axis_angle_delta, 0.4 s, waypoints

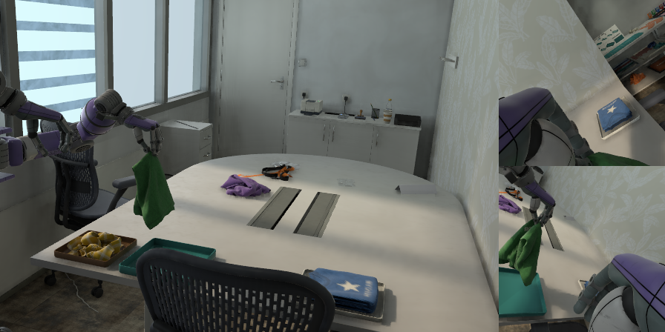R 501 -45 473, 13 17 -98, 60 77 21, 27, tips 15 26 124, 21 68 125, 4 67 125, -13 69 122. L 575 354 388, 34 3 -94, -94 -6 -34, 0, tips 16 -35 125, 20 -50 125, 8 -49 126, -13 -47 122. Base. Camera 1310 -1089 782, -26 93 -26, 96 29 6

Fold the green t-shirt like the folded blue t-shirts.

right position: 0.0 0.1 0.0; rotation: -0.89 -0.28 -0.37 0.1; gripper: 2.7; thumb: 0.0 0.0 0.0; index: 0.0 0.0 0.0; middle: 0.0 0.0 0.0
left position: 0.0 0.1 0.0; thumb: 0.3 -3.2 -1.4; index: -0.1 1.8 -0.8; middle: -0.3 0.9 -0.5; ring: 0.0 0.0 0.0
base: -5.7 5.8 -0.1
